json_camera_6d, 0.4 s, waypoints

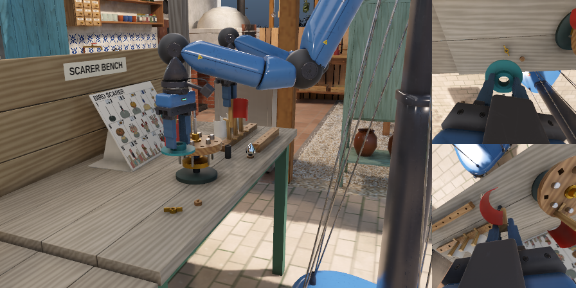R 49 -148 1406, 2 96 28, -66 22 -71, 19. L -95 -7 976, 2 96 27, 60 -23 77, 40. Base. Camera 464, -2 -96 -27
{"right": {"position": [0.049, -0.148, 1.406], "rotation": [0.749, 0.171, -0.641, -0.663, 0.223, -0.715], "gripper": 0.019}, "left": {"position": [-0.095, -0.007, 0.976], "rotation": [-0.799, -0.153, 0.581, 0.601, -0.229, 0.766], "gripper": 0.040}, "base": [0.000, 0.000, 0.000]}

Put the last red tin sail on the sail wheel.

{"right": {"position": [0.003, -0.121, 1.274], "rotation": [0.973, 0.037, -0.230, -0.231, 0.268, -0.935], "gripper": 0.008}, "left": {"position": [-0.095, -0.007, 0.976], "rotation": [-0.799, -0.153, 0.581, 0.601, -0.229, 0.766], "gripper": 0.029}, "base": [0.000, 0.000, 0.000]}
